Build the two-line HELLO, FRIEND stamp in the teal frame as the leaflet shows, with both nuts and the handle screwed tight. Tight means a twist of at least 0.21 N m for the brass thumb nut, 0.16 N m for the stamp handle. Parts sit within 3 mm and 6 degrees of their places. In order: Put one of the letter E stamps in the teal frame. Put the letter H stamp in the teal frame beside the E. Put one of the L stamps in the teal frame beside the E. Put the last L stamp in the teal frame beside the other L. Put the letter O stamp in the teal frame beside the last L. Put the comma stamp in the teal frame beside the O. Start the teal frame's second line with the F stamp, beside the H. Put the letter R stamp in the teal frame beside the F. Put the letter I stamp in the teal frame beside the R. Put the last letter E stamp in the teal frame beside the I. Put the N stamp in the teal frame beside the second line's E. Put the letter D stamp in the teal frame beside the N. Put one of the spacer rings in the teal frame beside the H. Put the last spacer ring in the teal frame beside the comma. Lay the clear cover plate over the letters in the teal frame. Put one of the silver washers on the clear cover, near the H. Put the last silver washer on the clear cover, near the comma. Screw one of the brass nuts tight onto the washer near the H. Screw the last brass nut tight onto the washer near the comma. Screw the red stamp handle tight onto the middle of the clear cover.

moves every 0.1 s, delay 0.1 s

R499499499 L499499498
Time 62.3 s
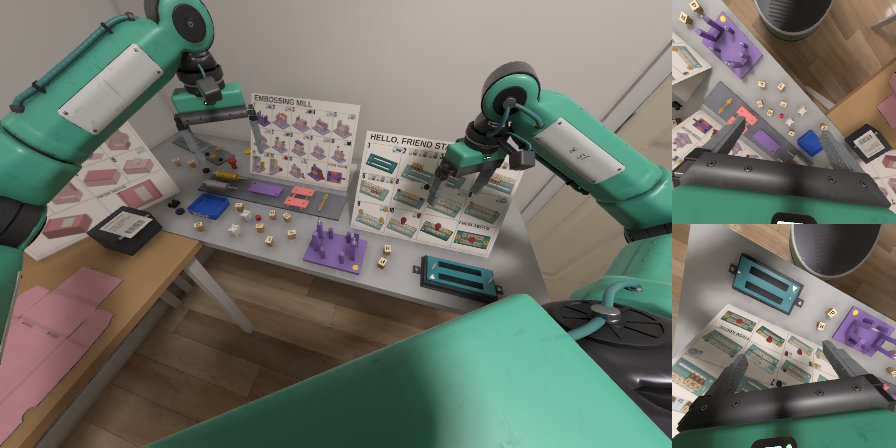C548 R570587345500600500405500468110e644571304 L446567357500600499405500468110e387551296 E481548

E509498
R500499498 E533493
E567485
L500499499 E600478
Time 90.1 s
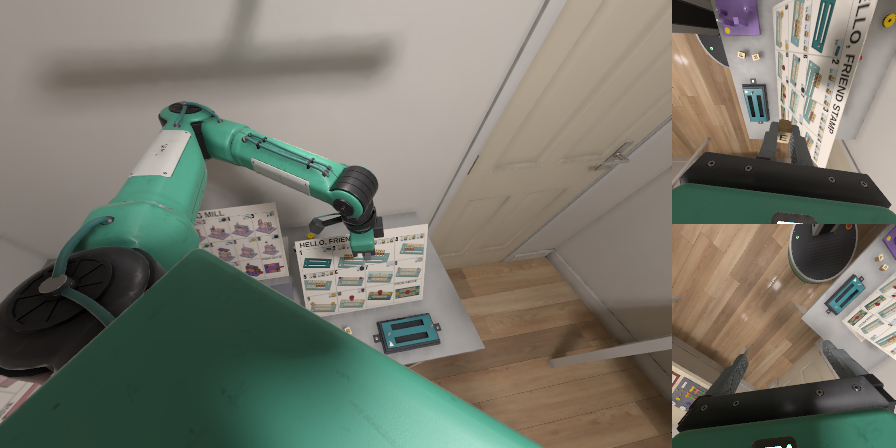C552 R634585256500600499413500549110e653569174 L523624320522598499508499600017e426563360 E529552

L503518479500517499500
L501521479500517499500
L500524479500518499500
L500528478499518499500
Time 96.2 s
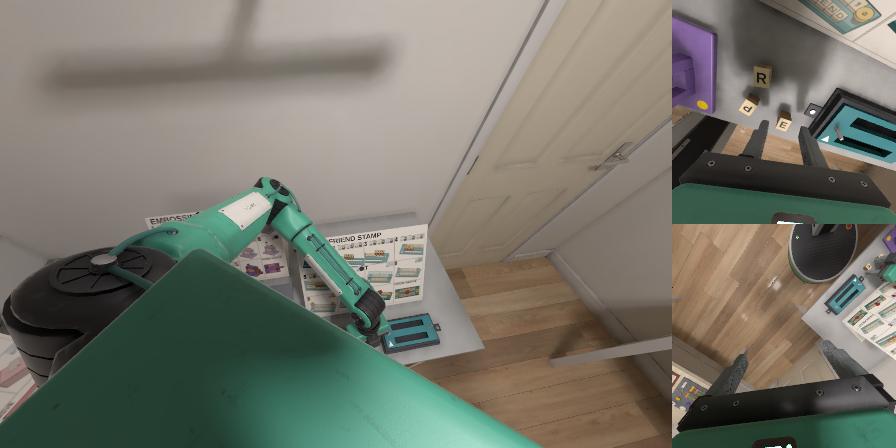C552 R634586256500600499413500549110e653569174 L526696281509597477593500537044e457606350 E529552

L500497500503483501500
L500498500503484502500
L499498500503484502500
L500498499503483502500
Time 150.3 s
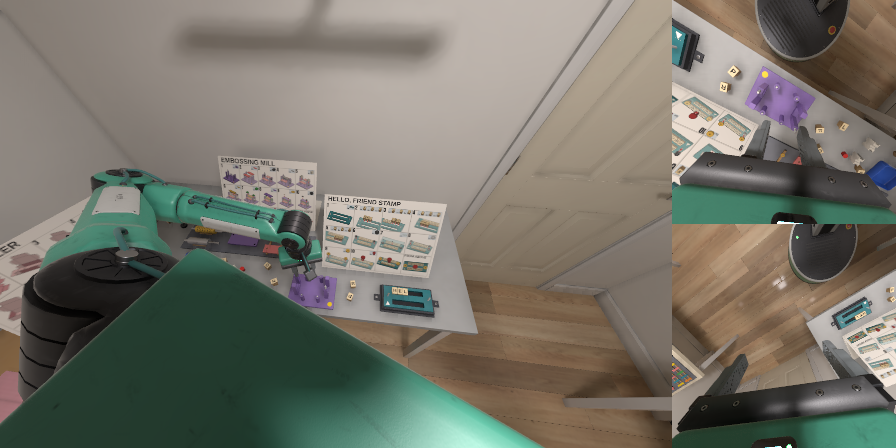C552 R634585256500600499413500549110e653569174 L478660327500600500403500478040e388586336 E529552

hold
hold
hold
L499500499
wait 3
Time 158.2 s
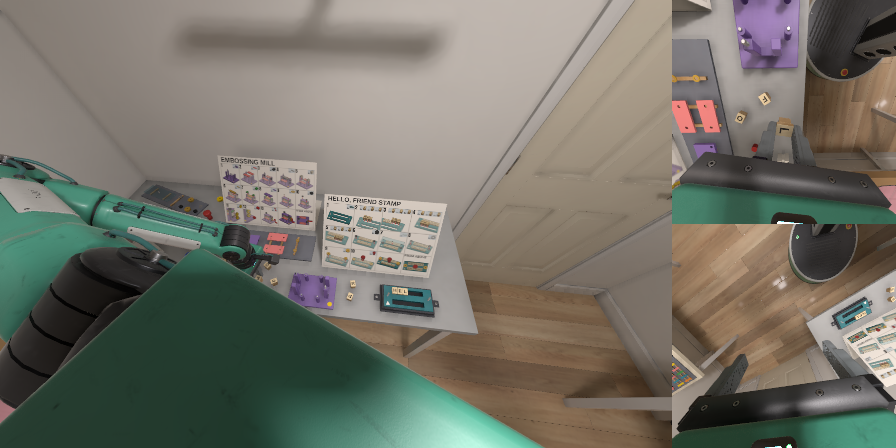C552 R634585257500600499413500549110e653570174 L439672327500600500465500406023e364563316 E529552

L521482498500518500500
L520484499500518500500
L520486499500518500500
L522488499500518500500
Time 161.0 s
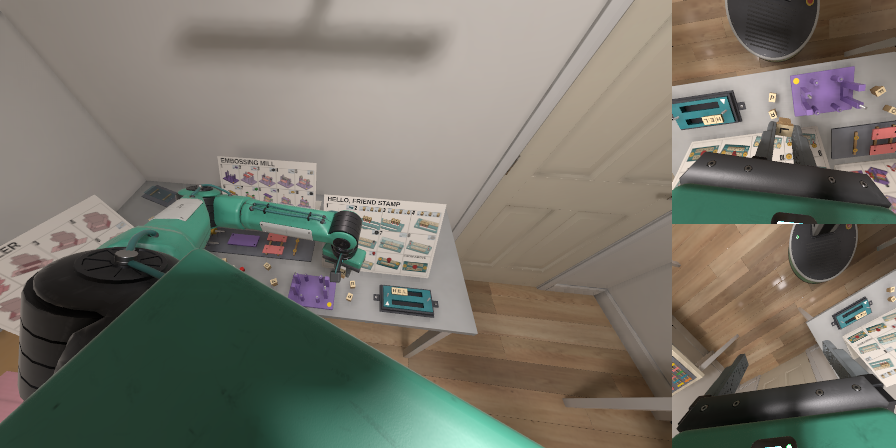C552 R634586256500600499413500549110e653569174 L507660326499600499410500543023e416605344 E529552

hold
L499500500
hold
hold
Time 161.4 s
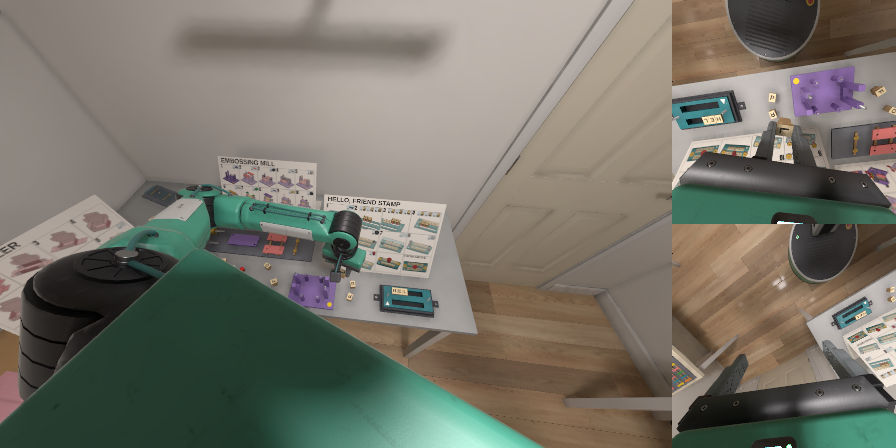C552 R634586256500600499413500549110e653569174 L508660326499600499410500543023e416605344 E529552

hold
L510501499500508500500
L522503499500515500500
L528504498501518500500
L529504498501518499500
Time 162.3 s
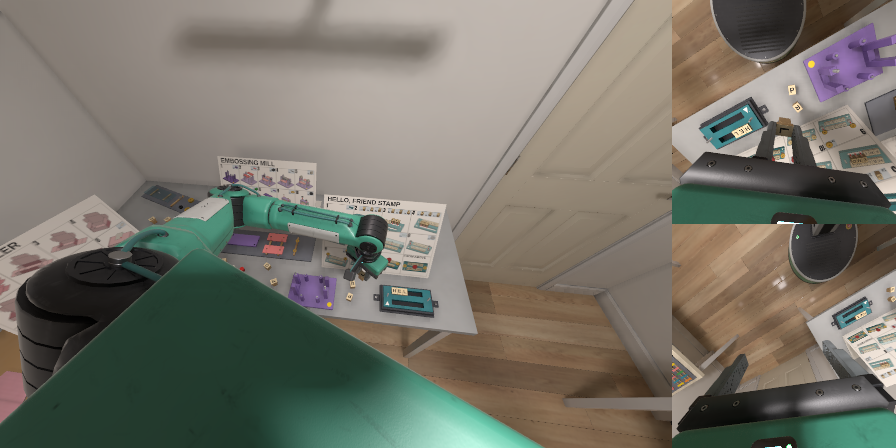C552 R634585256500600499413500549110e653569174 L526663325500600500434500575023e438607348 E529552

L528509500500518500500
L529509499500517499500
L529511498500517499500
L529512498500518499500
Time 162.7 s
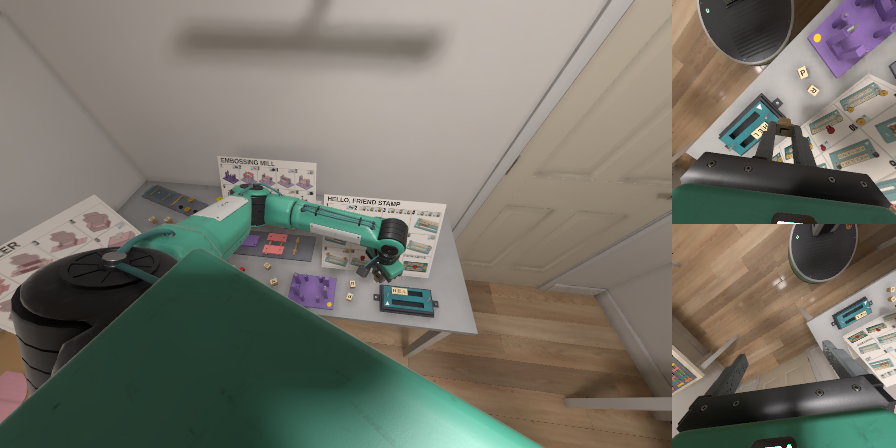C552 R634585256500600499413500549110e653569174 L537667325499600500453500588023e447608349 E529552

L530512499500518500500
L530512499500518500500
L530511498501517499500
L529510497501517499500
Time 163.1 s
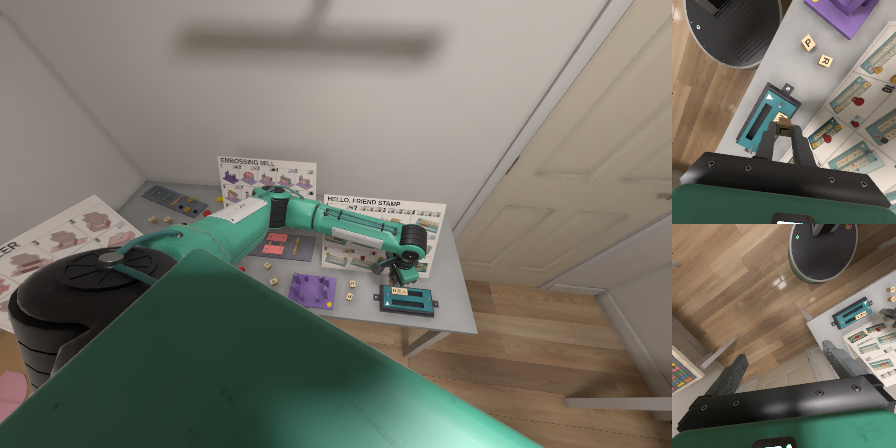C552 R634585256500600499413500549110e653569174 L551672325499600500478500598023e461609347 E529552

L529509498500517499500e532496495
L529509499500517499500
L525512500500514499500
L519516499500511500500
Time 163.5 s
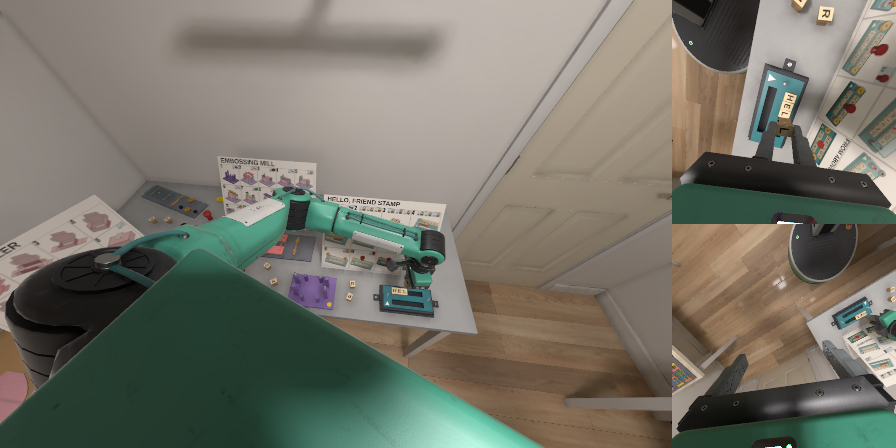C552 R634585256500600499413500549110e653569174 L564677324500600500503500600023e474608345 E529552

L510517500500506500500
L503516500
L499514500
L500511499
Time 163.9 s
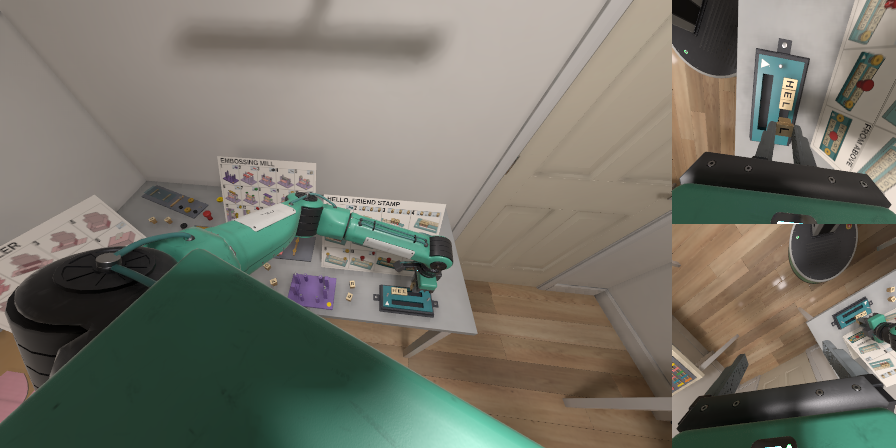C552 R633586256500600499413500549110e652569174 L569684324499600500513500599023e479610342 E529552

L501509500
L500508500
L498507500
L498505500
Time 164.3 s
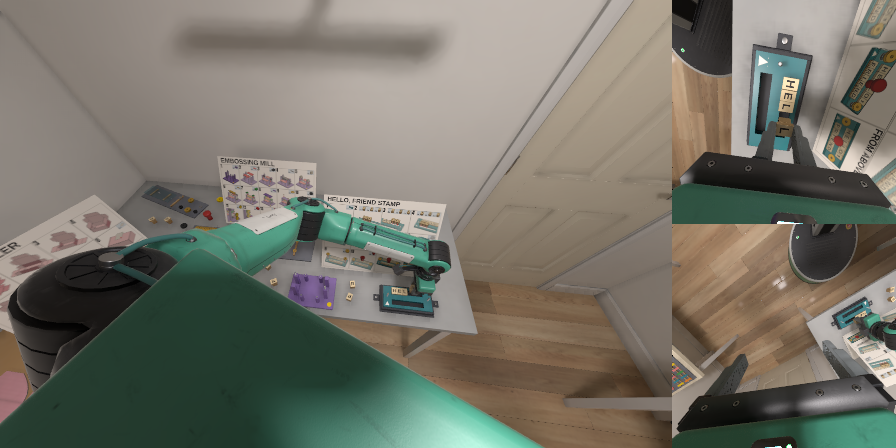C552 R634585256500600499413500549110e652569174 L570689324499600500513500599023e480612340 E529552

L498503500
L498502499
hold
L499500500
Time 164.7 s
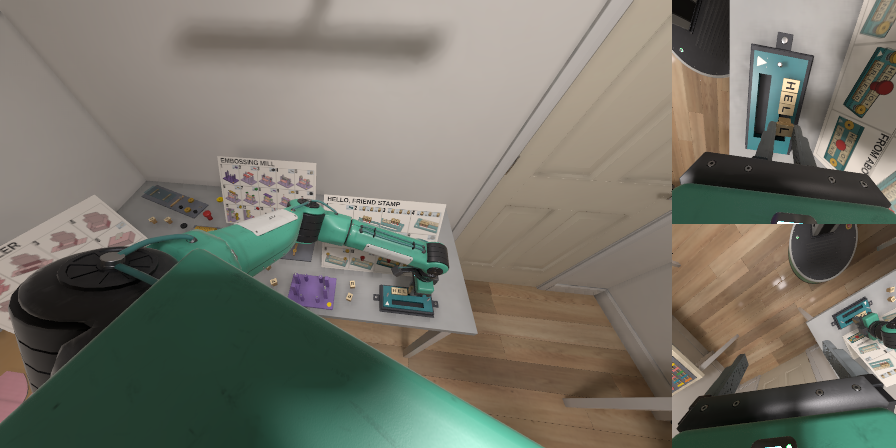C552 R634585256500600499413500549110e653569174 L569691324500600500513500599023e480613339 E529552

hold
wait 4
L498498500
hold
hold
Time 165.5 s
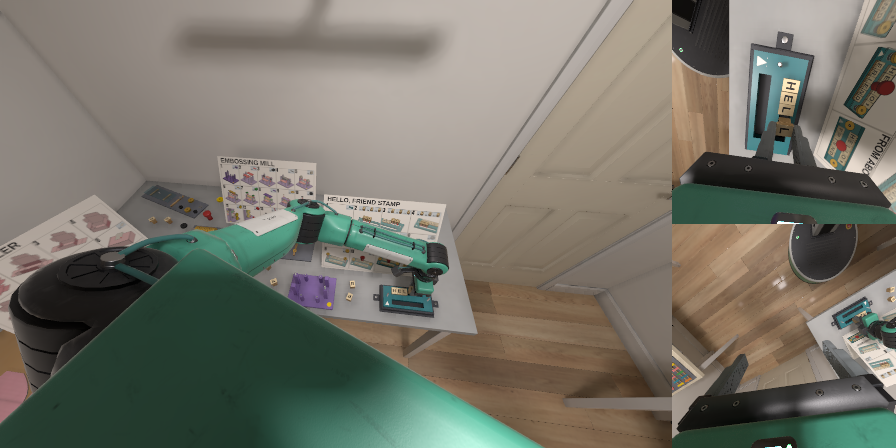C552 R634585256500600499413500549110e652569174 L569691324500600500513500599023e480613339 E529552

hold
L499500499501501499500
L499501499502501499500
L499503499
L499504499
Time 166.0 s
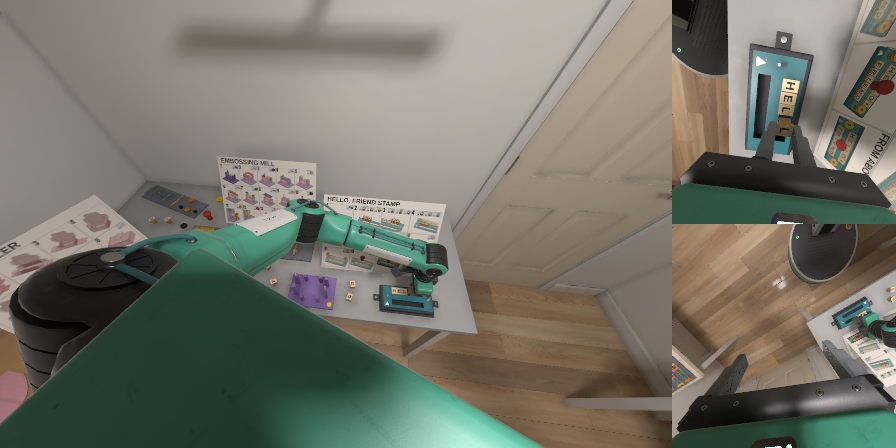C552 R634585256500600499413500549110e652569174 L569692324500600501514499599023e480613339 E529552

L498504499
L498502499
L499501500
L499500500
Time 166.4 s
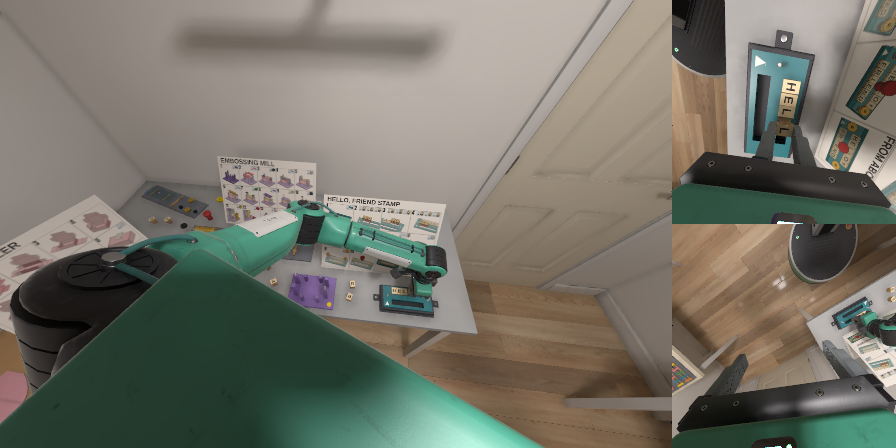C552 R634585256500600499413500549110e652569174 L569693324500600502514498599023e480614339 E529552

hold
hold
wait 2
L498500499500499500500
hold
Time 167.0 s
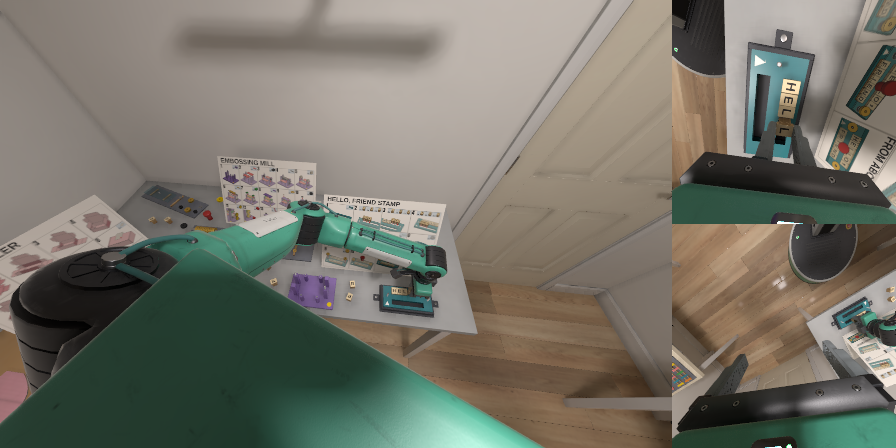C552 R634585256500600499413500549110e652569174 L569694324500600502514498599023e480614338 E529552

L499501500
L499501500
L499501499
hold
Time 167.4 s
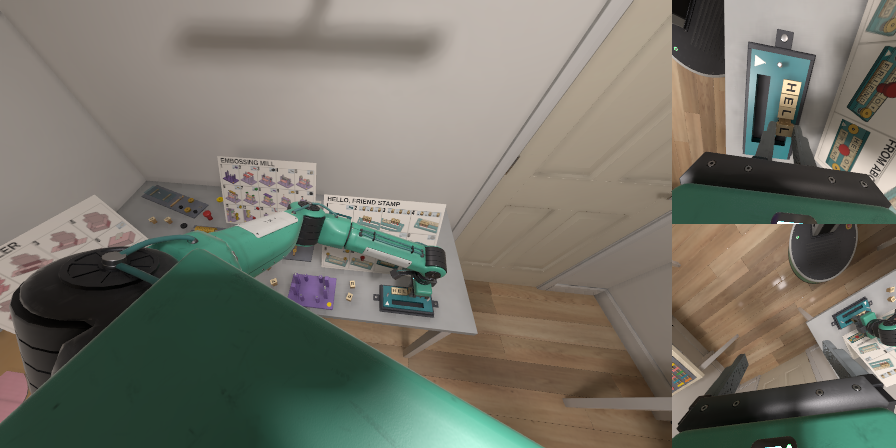C552 R634585256500600499413500549110e652569174 L569694324500600502513498599023e480614338 E529552

L499500500
hold
hold
L499499499
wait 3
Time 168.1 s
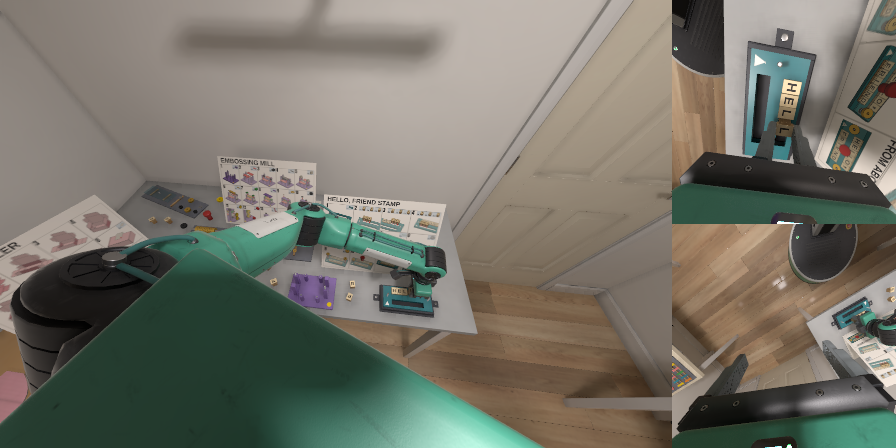C552 R634585256500600499413500549110e652569174 L569695324500600502513498599023e480614338 E529552

L499500500
L499502500
L499504499
L499506499
L498506500
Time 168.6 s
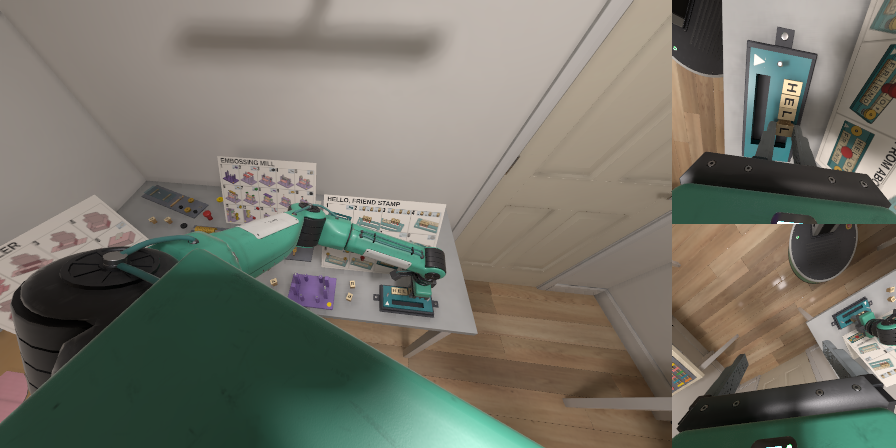C552 R634585256500600499413500549110e652569174 L569696324500600501513499599023e481615337 E529552

L497504500
L497502500
L497501500
hold
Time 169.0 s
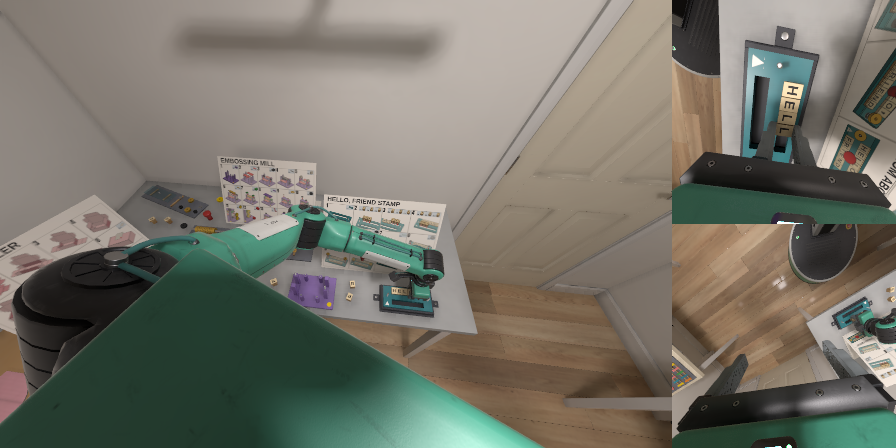C552 R634585256500600499413500549110e653569174 L569698324500600502513498599023e480616337 E529552

hold
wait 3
L498500500501500500514
L498500500501500500507
hold
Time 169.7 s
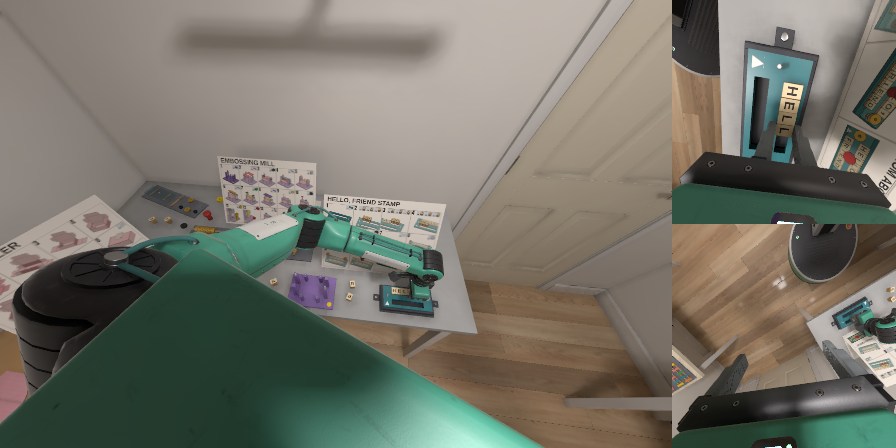C552 R634586256500600499413500549110e653569174 L569698324500600502513498599034e480616337 E529552

hold
hold
hold
L500491499499500500500e502494504
L499481499
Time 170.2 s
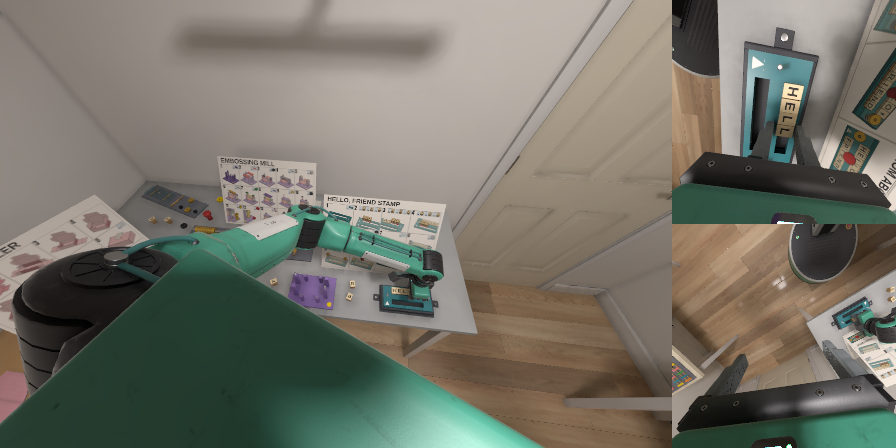C552 R634585256500600499413500549110e653569174 L569698324500600502513498599030e480616337 E529552

L493472500499499500500
L484468499499498500500
L470469501499497500500
L458473502499495500510
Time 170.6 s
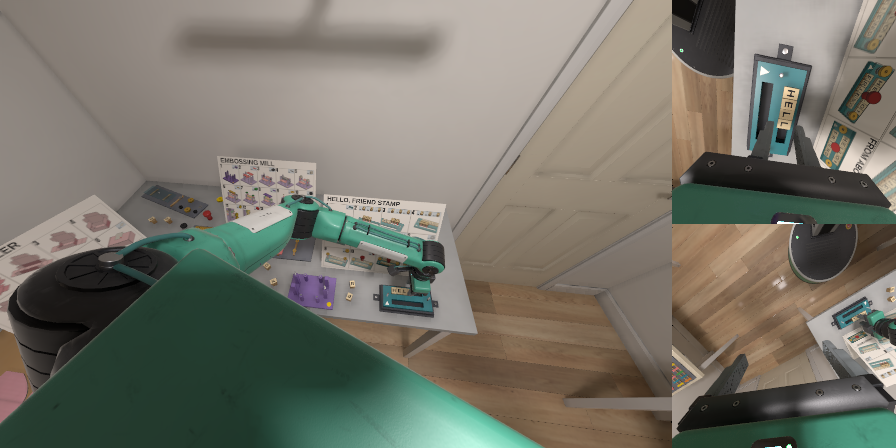C552 R633585256500600499413500549110e652569174 L565686324500600501511499599030e476612342 E529552

L453476505499494500500
L453477507500494500500e458487515
L454477508500494501500
L455476508500494501500
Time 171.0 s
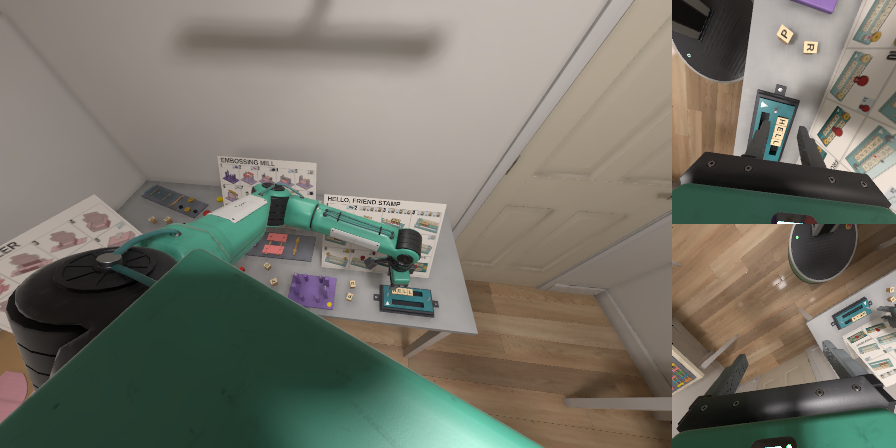C552 R634585256500600499413500549110e653569174 L546676326501600501503499600040e459607348 E529552

L454477507499494501500
L453479507499493500500
L452483507500492500500
L452486507500491501500
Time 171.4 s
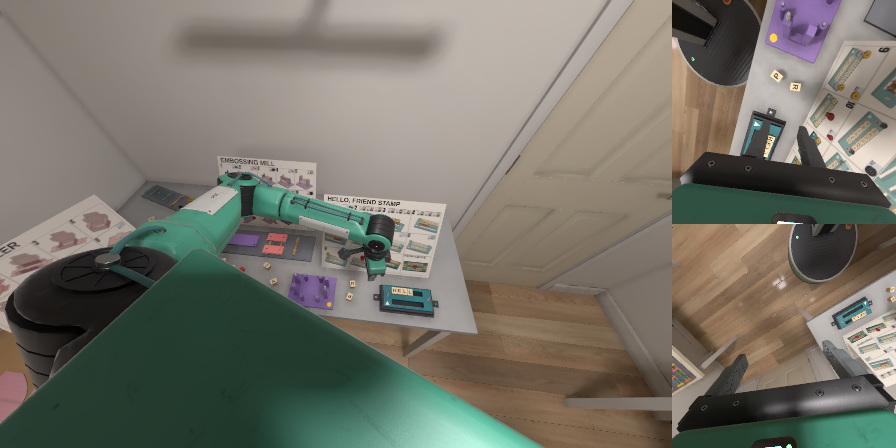C552 R634585256500600499413500549110e653569174 L527667330500600500493500600040e439602352 E529552

L451489508500490501500
L450492509500490500500e451483493
L450495510500489500500e450481490
L450496512499488500500
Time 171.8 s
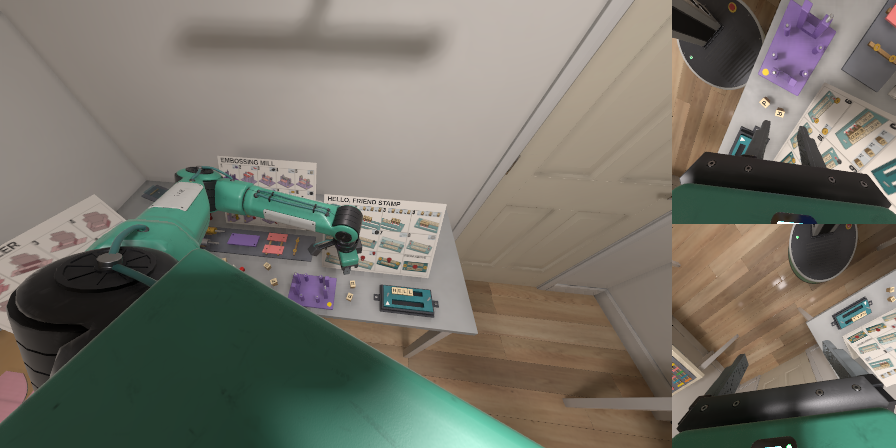C552 R634585256500600499413500549110e653569174 L507662334500600501479499598040e418595350 E529552

L450497512499487500500
L450498512500486500500
L451498511500486501500
L451499511500487501500
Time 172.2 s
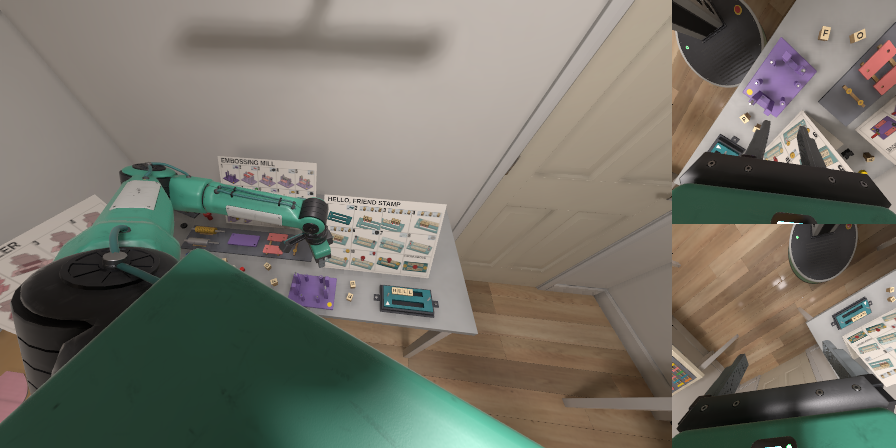C552 R634585256500600499413500549110e653569174 L486662339500600500460500592040e397588343 E529552

L452501512500487500500
L452504511500486500500
L451510510500486500500
L451516510500487500500
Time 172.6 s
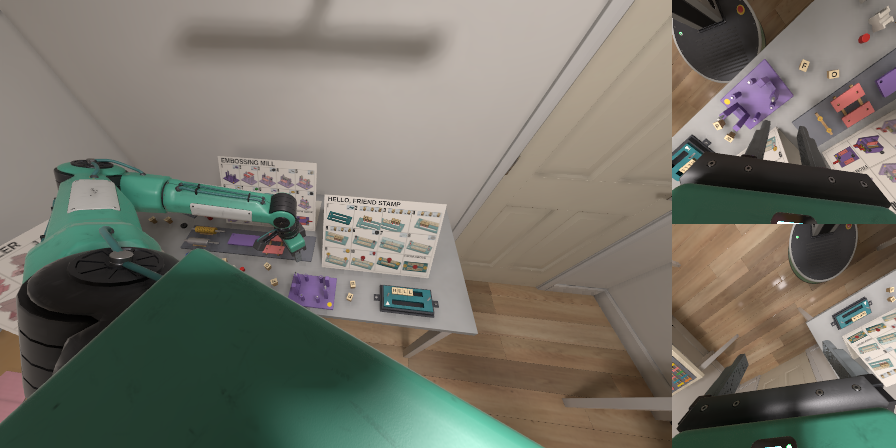C552 R634585256500600499413500549110e653569174 L463664345500600500440500580040e377576330 E529552

L454521510500487500500
L459525510500487500500
L464531509500488500500
L469534508501490501500
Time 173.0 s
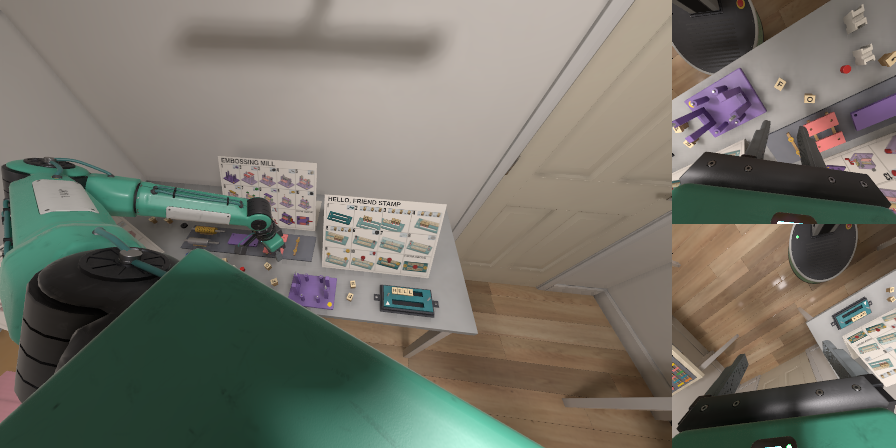C552 R634585257500600499413500549110e653569174 L447673349500600499428501569040e371571325 E529552

L475531508501492501500
L481525508500493500500
L485519506500494500500
L488515503501496500500
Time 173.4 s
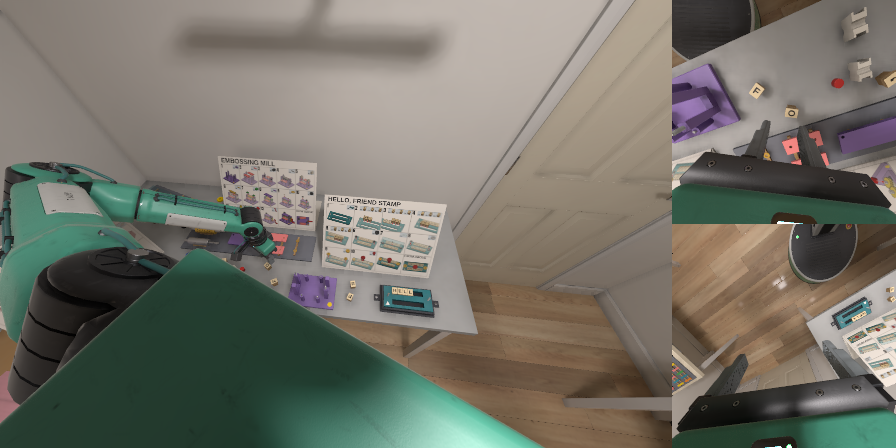C552 R634585257500600499413500549110e653569174 L438686353500600499420500560040e371573323 E529552

L493512500
L498510499
L500509500e505504506
L501509500
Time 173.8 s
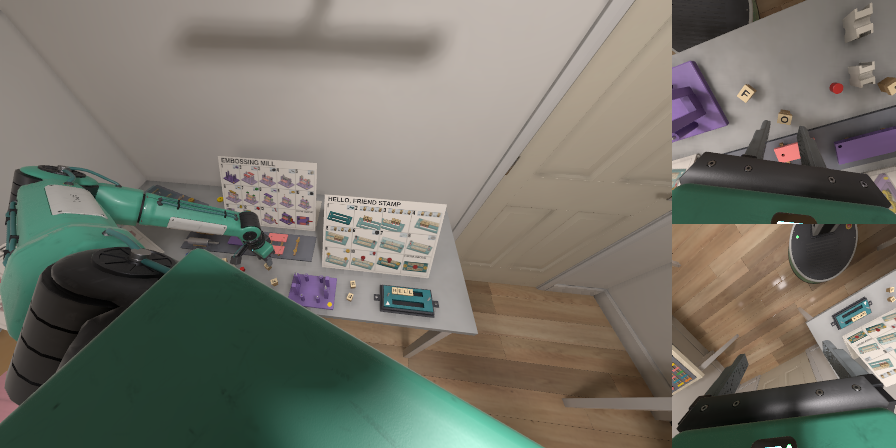C552 R634585256500600499413500549110e653569174 L435691354500600500419500558040e371575324 E529552

L501506500
L499504498
L499502498
hold
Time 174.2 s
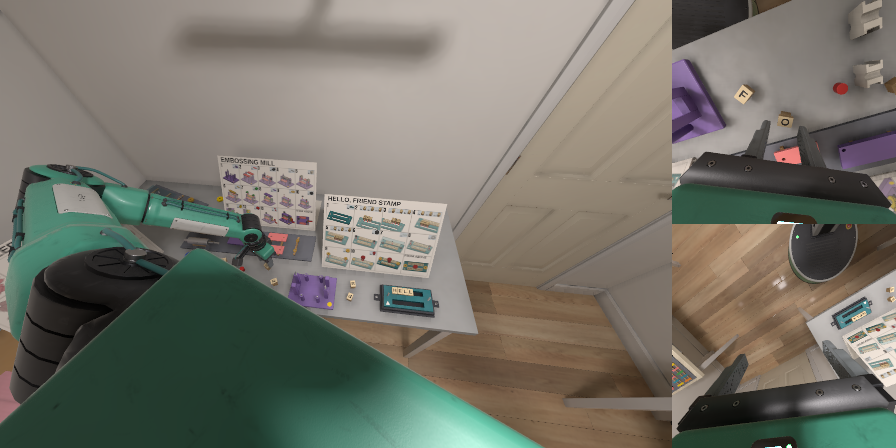C552 R634585256500600499413500549110e653569174 L435693354499600500419500558040e373575325 E529552

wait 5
L500499499
hold
hold
L500501500500500500496
L499503500
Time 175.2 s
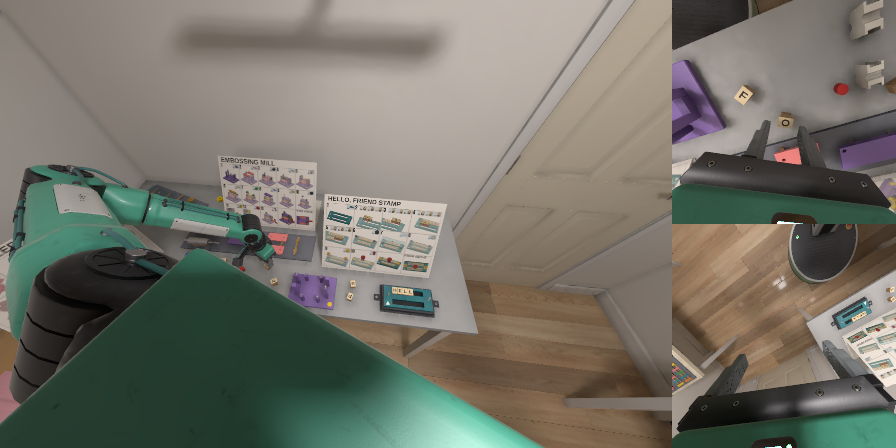C552 R634585256500600499413500549110e653569174 L435693354500600500419500558040e373576325 E529552

L499506500
L499509500
L500510500
L499508500
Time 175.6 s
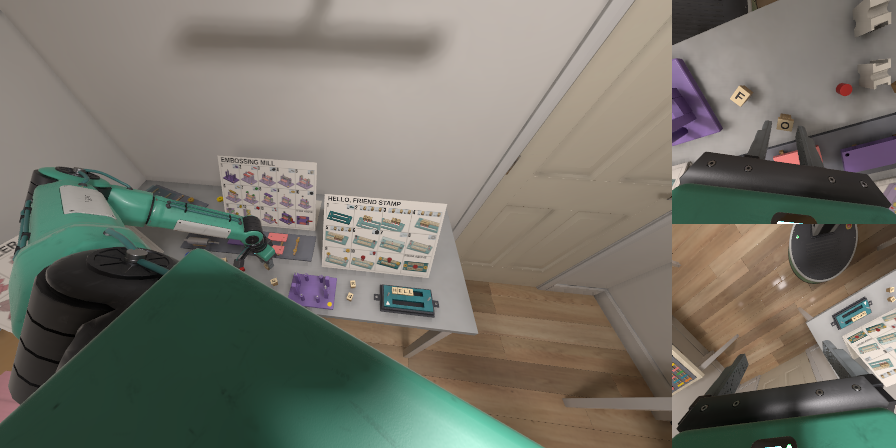C552 R634585256500600499413500549110e653569174 L435697354500600500419500558036e374577326 E529552

L499506499
L499504499
hold
hold
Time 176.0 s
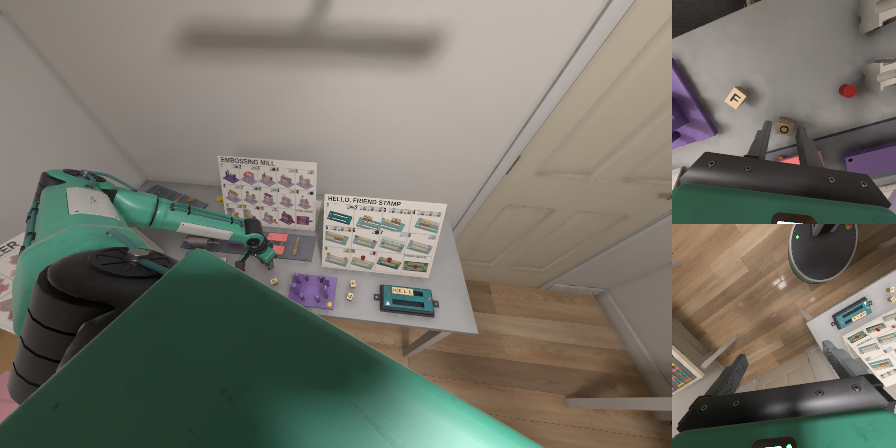C552 R634585256500600499413500549110e653569174 L435699354499600500419500558036e375579326 E529552

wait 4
L499500498500500500464
hold
hold
hold
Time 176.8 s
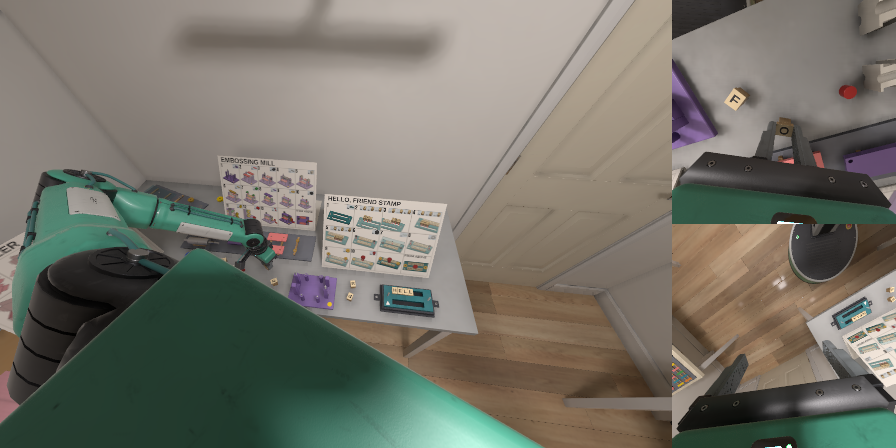C552 R634585256500600499413500549110e653569174 L435700354499600500419500558023e375579326 E529552

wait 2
L500490499
L500480499
L500469500
L502462499500501500500
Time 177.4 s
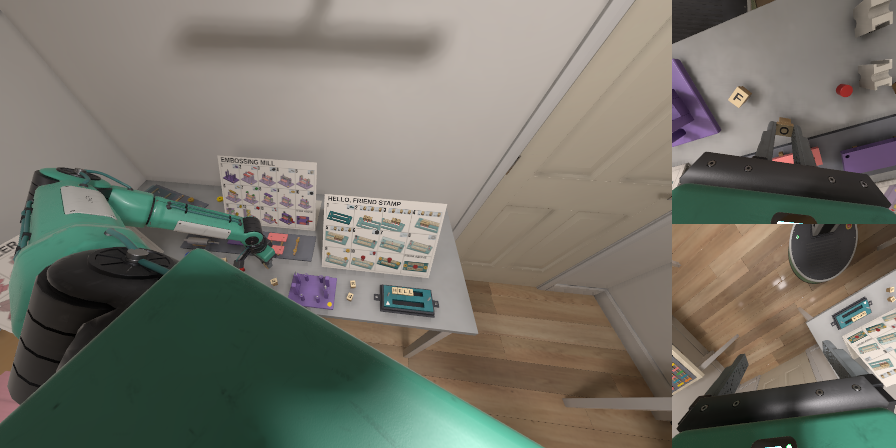C552 R634585256500600499413500549110e653569174 L435696354500600500419500558023e373577325 E529552

L511457496500504500500
L520455493500507500500
L526457491500509500500
L530460489499510500500
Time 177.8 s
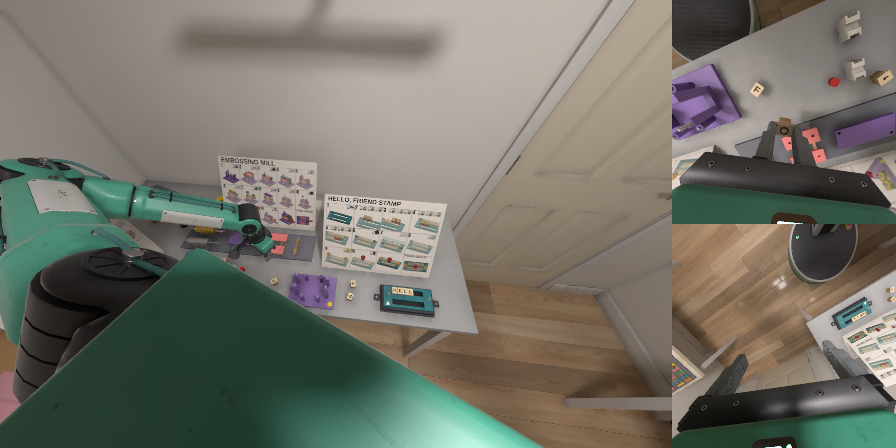C552 R634585256500600499413500549110e654569174 L440678353500600500422499563023e370569323 E529552

L537466487499512500500
L542471486500513500500
L544478487500513500500
L545484487500513500500e526518524
